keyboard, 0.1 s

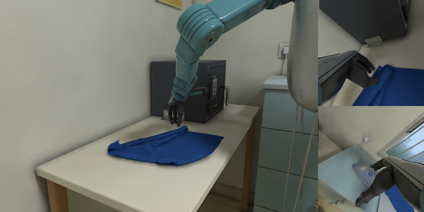R 677 -124 946, 0 100 0, 51 0 86, 96, tips 15 -12 123, 21 106 124, 4 106 125. L 73 290 944, -1 100 0, 35 0 -94, 24, tips 15 -27 124, 21 -66 126, 4 -66 126. Camera 1091, 0 23 97, 100 1 0

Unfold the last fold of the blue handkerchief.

L> a1 f1 e4
